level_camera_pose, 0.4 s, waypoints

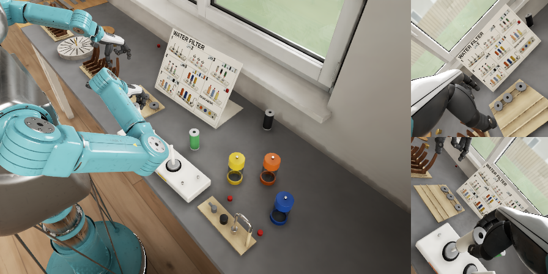R -264 757 853, -1 100 1, 58 0 82, 31, tips 15 22 124, 24 69 125, 6 68 125. L -364 714 1113, 0 100 0, -77 0 -64, 50, tips 15 -2 124, 15 -90 125, 6 -44 74. Base. Camera 948, 0 73 68, 100 0 0
R434689463499600501558500582031t500500500i500500500m500500500 L409678528500600500423500436050t500500500i500500500m500500500 B500500500

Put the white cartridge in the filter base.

R434692463499600501558500582016t501515497i500491498m500494498
